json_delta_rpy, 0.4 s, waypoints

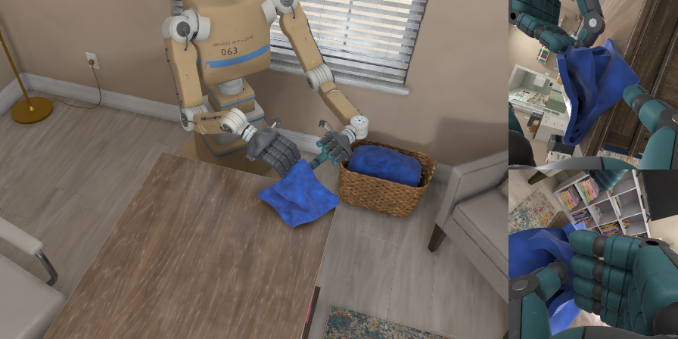R 746 -97 896, 82 47 -34, 47 -19 86, 0, tips 0 -34 181, 43 -15 161, 14 -15 161, -14 -15 161, -43 -15 161. L 720 14 829, 28 -96 -8, -47 -7 -88, 150, tips 0 55 180, 43 -121 168, 14 -121 168, -14 -121 168, -43 -121 168. Camera 1728 -751 2145, -61 31 -73, 45 89 0

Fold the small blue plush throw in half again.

{"right": {"position": {"x": -0.3, "y": -0.2, "z": 0.2}, "grip": 0.02, "thumb": {"thumb_x": 0.0, "thumb_y": -11.1, "thumb_z": 0.0}, "index": {"index_x": 0.0, "index_y": 0.8, "index_z": 0.6}, "middle": {"middle_x": 0.0, "middle_y": 0.8, "middle_z": 0.6}, "ring": {"ring_x": 0.0, "ring_y": 0.8, "ring_z": 0.6}, "little": {"little_x": 0.0, "little_y": 0.8, "little_z": 0.6}}, "left": {"position": {"x": -0.1, "y": -0.2, "z": 0.0}, "rotation": {"roll": -0.2, "pitch": -0.1, "yaw": -0.1}, "thumb": {"thumb_x": 0.0, "thumb_y": 0.3, "thumb_z": 0.0}, "index": {"index_x": 0.0, "index_y": -0.3, "index_z": -0.6}, "middle": {"middle_x": 0.0, "middle_y": -0.3, "middle_z": -0.6}, "ring": {"ring_x": 0.0, "ring_y": -0.3, "ring_z": -0.6}, "little": {"little_x": 0.0, "little_y": -0.3, "little_z": -0.6}}}
